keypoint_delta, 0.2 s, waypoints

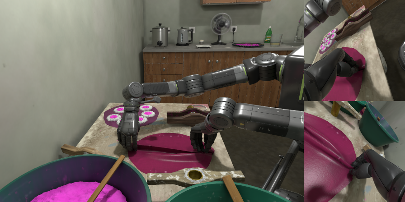R -82 460 683, 0 100 0, -11 0 -99, 0, tips 16 37 125, 22 51 126, 4 49 126, -12 47 122, -27 49 109. L 192 453 652, 0 100 -1, 26 -1 -97, 0, tips 14 -42 124, 21 -51 126, 4 -49 125, -13 -49 121, -28 -51 109. Camera 476, -1 36 93, 100 3 0

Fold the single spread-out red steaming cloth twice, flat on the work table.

R500503500500500501500500501t500511497i499492498m500496498r500500500l500500500 L500487499501501498499501507t501503500i500497499m500493500r500493500l500493500
